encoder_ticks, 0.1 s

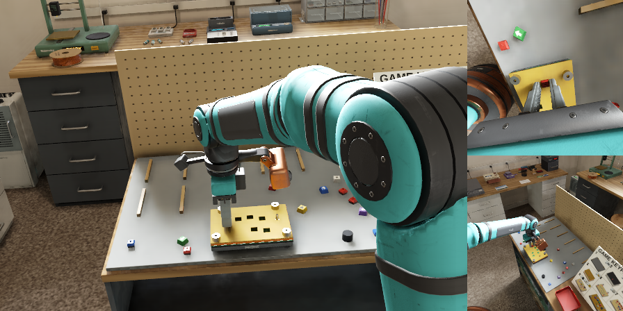R joints 2 13 102 0 64 111, 762 -18 790, 1 0 -100, 92 -38 0, 19. Base. Camera -30 287 1412, 81 -34 -49, -42 -91 -6
2066,2199,3206,2050,2781,3308,19,0,0,2048

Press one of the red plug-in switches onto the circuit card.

2065,2201,3208,2050,2777,3308,19,0,0,2048
